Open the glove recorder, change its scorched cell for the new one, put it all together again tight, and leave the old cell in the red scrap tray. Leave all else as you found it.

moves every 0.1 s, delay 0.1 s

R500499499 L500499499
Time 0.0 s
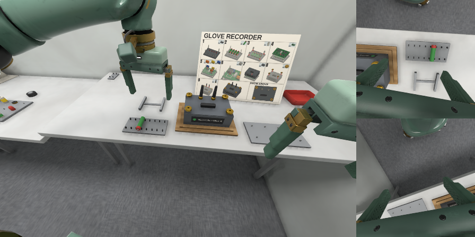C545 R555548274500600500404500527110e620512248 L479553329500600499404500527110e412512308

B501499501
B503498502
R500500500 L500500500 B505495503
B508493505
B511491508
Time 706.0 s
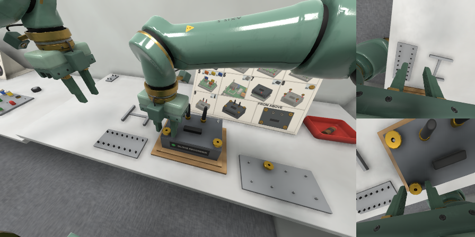C545 R490568309500600499593500464039e557505282 L434549326499600500527500596032e378517287

R500500500500470500500
R500500500500470500500
R500499500500470500500
R500499499500470500500
R501499499500470500500
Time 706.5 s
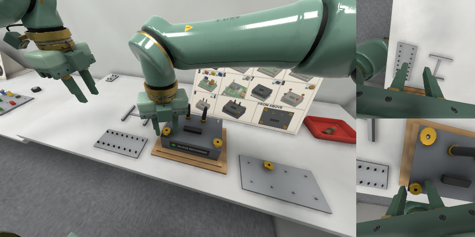C545 R490568309500600499596500527039e557505282 L434549326499600500527500596032e378517287

R501499500500470500500
R500500500501470500500
R500500499501470500500
R500499499500471500500
R500499500500471500500
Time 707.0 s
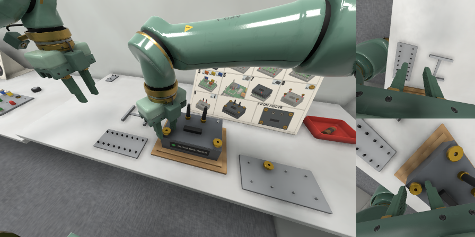C545 R491568309501600500566500575039e557504281 L434549326499600500527500596032e378517287

R500500500500470500500
R500500499500470500500
R500499499500477500500
R500499499500489500500
hold
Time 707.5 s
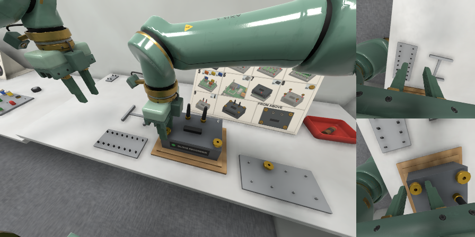C545 R491568309501600500527500596039e557504281 L434549326499600500527500596032e378517287

hold
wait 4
R501499500500500500496
hold
R500500500500500500496
hold
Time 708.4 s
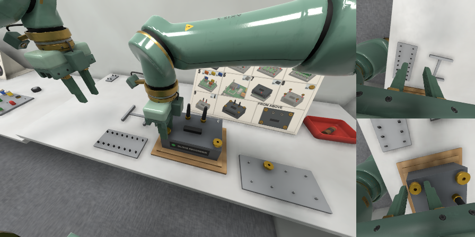C545 R491568309501600500527500596035e557504281 L434549326499600500527500596032e378517287

R500499499500500500496
R500499499
R500499499500500500496
hold
R500500500500500500496
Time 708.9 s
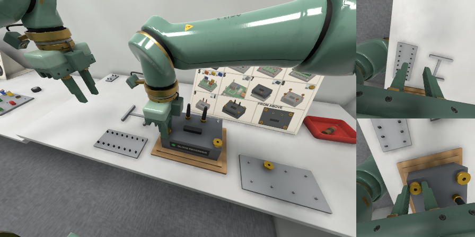C545 R491568309501600500527500596025e557504281 L434549326499600500527500596032e378517287

hold
hold
hold
hold
R500500499
hold
hold
hold
hold
hold
hold
hold
R500499499
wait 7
R500499499500509500500
R500499499500525500500
R500499499500536500500
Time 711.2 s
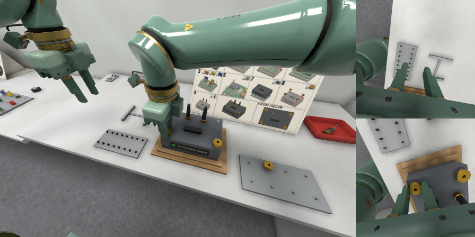C545 R491568309501600500537500593025e557504281 L434549326499600500527500596032e378517287

R500499499500539500500
R500499499500538500500
R500499499500538500500
R500499499500539500500
R500499499500539500500
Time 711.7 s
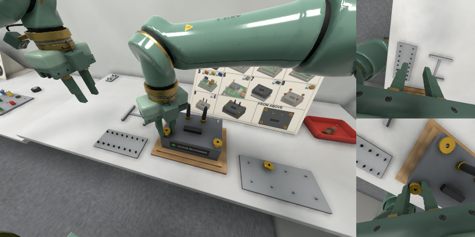C545 R491568309500600499590500544025e557504282 L434549326499600500527500596032e378517287

R500499499500539500500
R500499499500539500500
R500499499500539500500
R500499499500538500500
R500499499500538500500
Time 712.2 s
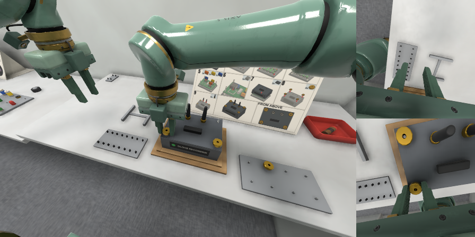C545 R490568309500600499593500464025e557505282 L434549326499600500527500596032e378517287

R500499499500539500500
R500499500500539500500
R500499500500539500500
R500499500500539500500
R500499499500539500500
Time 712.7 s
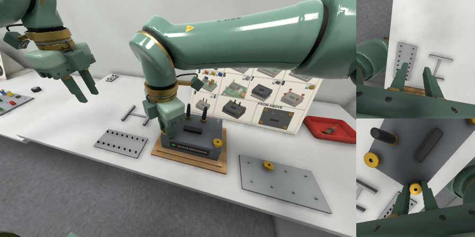C545 R490568309499600499550500413025e557505282 L434549326499600500527500596032e378517287

R500499499500539500500
R500499500500538500500
R500499500500538500500
R500499499500530500500
R500499499500514500500
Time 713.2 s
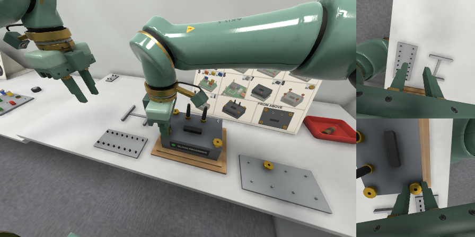C545 R490568309499600500480500402025e557506282 L434549326499600500527500596032e378517287

hold
hold
R500499499500500500515
R500499499500500500514
hold
hold
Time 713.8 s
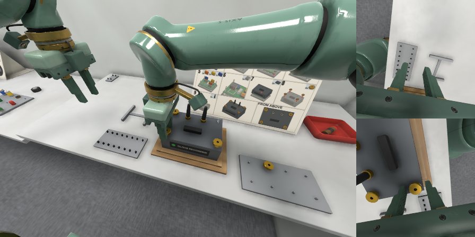C545 R490568309499600500473500404039e557506282 L434549326499600500527500596032e378517287

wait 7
R500500500500493500500
R500500500500481500500
R500499499500472500500
R500499499500470500500
R500500499500470500500
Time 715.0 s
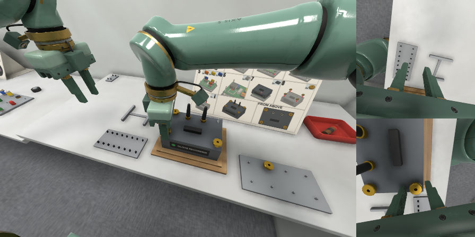C545 R490568309499600500504500400039e557505282 L434549326499600500527500596032e378517287

R500500499500470500500
R501499499500470500500
R501499500500470500500
R500499500500470500500
R500499500500470500500
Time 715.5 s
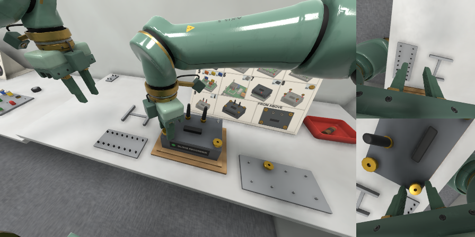C545 R490568309499600499554500416039e557505282 L434549326499600500527500596032e378517287

R500499500501470500500
R500499499501470500500
R500500499500470500500
R500500499500470500500
R500499500500470500500
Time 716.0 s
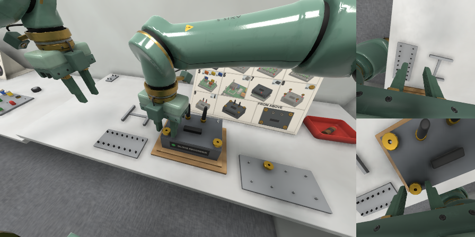C545 R490568309500600499591500459039e557504282 L434549326499600500527500596032e378517287

R501499500500471500500
R501500499500471500500
R500499499500470500500
R500499499500470500500
R500500499500470500500
